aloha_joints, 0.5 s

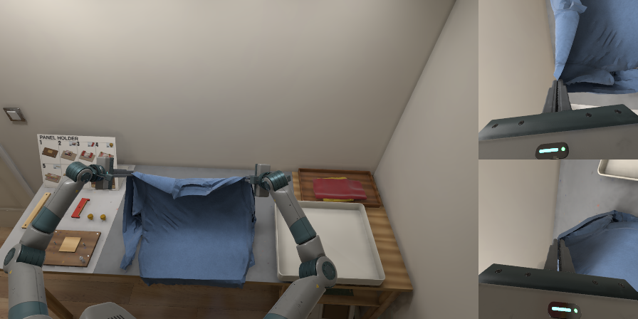R joints 69 41 -46 86 -113 69 -65, 837 -260 327, 64 37 -67, -72 1 -69, 4. L joints 67 40 -42 85 -114 71 -68, 840 271 325, 64 -38 -67, -72 1 -69, 2. Torso joints 743. Base. Camera -80 -245 1349, 71 2 -70, 5 -100 2
[1.173, 0.693, -0.729, 1.475, -1.992, 1.242, -1.195, 0.02, 1.205, 0.709, -0.798, 1.498, -1.978, 1.211, -1.132, 0.03, 0.743, 0.000, 0.000, 0.000]

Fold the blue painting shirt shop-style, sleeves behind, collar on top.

[1.173, 0.695, -0.728, 1.480, -1.993, 1.244, -1.190, 0.01, 1.205, 0.709, -0.798, 1.501, -1.979, 1.211, -1.129, 0.00, 0.743, 0.000, 0.000, 0.000]
